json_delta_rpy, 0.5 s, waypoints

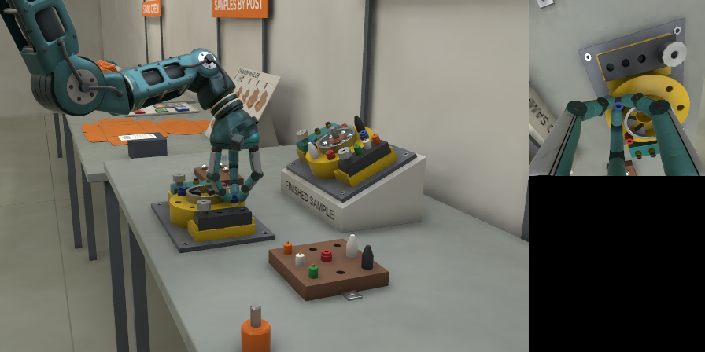R 450 -172 69, 0 0 -100, -8 100 0, 13, tips 0 -13 153, 15 8 152, -13 7 152. Base. Camera -462 -737 400, 84 46 -27, 48 -88 0

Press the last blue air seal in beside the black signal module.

{"arm": {"position": {"x": -2.3, "y": -2.1, "z": 18.6}, "rotation": {"roll": 0.1, "pitch": 0.1, "yaw": 0.0}, "grip": 0.21, "thumb": {"thumb_x": 0.0, "thumb_y": -12.4, "thumb_z": -1.0}, "index": {"index_x": 5.4, "index_y": 2.8, "index_z": -0.1}, "middle": {"middle_x": -7.5, "middle_y": 3.9, "middle_z": -0.1}}, "base": {"forward": -0.2, "left": 0.0, "turn_left": 0.0}}
